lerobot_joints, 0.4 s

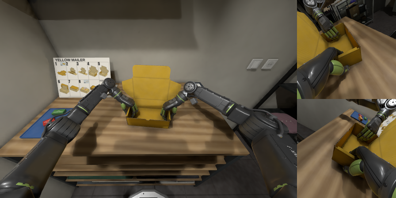R joints 73 35 -76 73 114 -78 -53, 490 -123 20, -23 1 -97, 1 100 1, 6, tips 12 39 123, 20 60 124, 4 60 124, -12 59 121, -28 67 109. L joints 65 22 -51 56 97 -96 -62, 518 120 21, -26 -3 -97, 8 100 -5, 9, tips 13 -45 123, 21 -66 124, 4 -71 124, -12 -69 121, -27 -76 109. Torso joints 343. Base. Head 0 40. Camera 103 -2 502, 77 0 -64, 0 -100 0
{"right_j1.pos": 73.4, "right_j2.pos": 35.0, "right_j3.pos": -75.7, "right_j4.pos": 72.7, "right_j5.pos": 113.5, "right_j6.pos": -77.8, "right_j7.pos": -53.2, "right_grip.pos": 6, "right_thumb_x.pos": 12.3, "right_thumb_y.pos": 39.3, "right_thumb_z.pos": 123.3, "right_index_x.pos": 20.4, "right_index_y.pos": 59.7, "right_index_z.pos": 123.8, "right_middle_x.pos": 4.1, "right_middle_y.pos": 60.1, "right_middle_z.pos": 123.7, "right_ring_x.pos": -12.3, "right_ring_y.pos": 59.5, "right_ring_z.pos": 121.4, "right_little_x.pos": -27.6, "right_little_y.pos": 67.2, "right_little_z.pos": 108.8, "left_j1.pos": 65.3, "left_j2.pos": 22.4, "left_j3.pos": -51.0, "left_j4.pos": 55.5, "left_j5.pos": 97.3, "left_j6.pos": -96.2, "left_j7.pos": -61.8, "left_grip.pos": 9, "left_thumb_x.pos": 12.8, "left_thumb_y.pos": -44.8, "left_thumb_z.pos": 122.8, "left_index_x.pos": 20.8, "left_index_y.pos": -66.0, "left_index_z.pos": 124.0, "left_middle_x.pos": 4.2, "left_middle_y.pos": -71.4, "left_middle_z.pos": 124.0, "left_ring_x.pos": -12.1, "left_ring_y.pos": -69.5, "left_ring_z.pos": 120.9, "left_little_x.pos": -27.0, "left_little_y.pos": -75.9, "left_little_z.pos": 108.9, "t1.pos": 343.3, "forward.pos": 0.0, "left.pos": 0.0, "turn_left.pos": 0.0, "pan.pos": -0.1, "tilt.pos": 39.9}

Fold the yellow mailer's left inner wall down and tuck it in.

{"right_j1.pos": 73.2, "right_j2.pos": 34.5, "right_j3.pos": -75.7, "right_j4.pos": 72.1, "right_j5.pos": 113.7, "right_j6.pos": -78.0, "right_j7.pos": -53.4, "right_grip.pos": 0, "right_thumb_x.pos": 14.8, "right_thumb_y.pos": 53.2, "right_thumb_z.pos": 118.3, "right_index_x.pos": 21.0, "right_index_y.pos": 52.8, "right_index_z.pos": 120.9, "right_middle_x.pos": 4.1, "right_middle_y.pos": 60.2, "right_middle_z.pos": 123.4, "right_ring_x.pos": -12.4, "right_ring_y.pos": 60.3, "right_ring_z.pos": 121.7, "right_little_x.pos": -27.6, "right_little_y.pos": 67.2, "right_little_z.pos": 108.8, "left_j1.pos": 66.1, "left_j2.pos": 18.7, "left_j3.pos": -52.8, "left_j4.pos": 46.5, "left_j5.pos": 97.1, "left_j6.pos": -98.6, "left_j7.pos": -62.6, "left_grip.pos": 0, "left_thumb_x.pos": 16.5, "left_thumb_y.pos": -56.2, "left_thumb_z.pos": 118.4, "left_index_x.pos": 20.5, "left_index_y.pos": -66.4, "left_index_z.pos": 123.9, "left_middle_x.pos": 4.3, "left_middle_y.pos": -71.4, "left_middle_z.pos": 124.0, "left_ring_x.pos": -12.1, "left_ring_y.pos": -68.3, "left_ring_z.pos": 120.9, "left_little_x.pos": -27.4, "left_little_y.pos": -73.0, "left_little_z.pos": 108.8, "t1.pos": 342.6, "forward.pos": 0.1, "left.pos": 0.0, "turn_left.pos": 0.0, "pan.pos": 0.0, "tilt.pos": 40.0}
